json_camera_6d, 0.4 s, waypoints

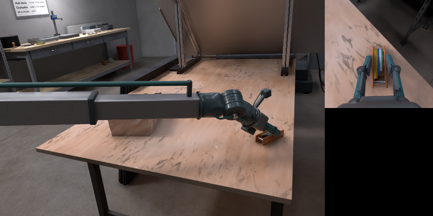R 373 77 902, 73 38 57, 50 26 -82, 35. Camera 464, -10 -93 -36
{"arm": {"position": [0.373, 0.077, 0.902], "rotation": [0.463, -0.887, 0.000, 0.504, 0.263, -0.822], "gripper": 0.035}}

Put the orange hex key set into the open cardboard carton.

{"arm": {"position": [0.369, 0.036, 0.886], "rotation": [0.465, -0.885, 0.000, 0.503, 0.264, -0.823], "gripper": 0.000}}
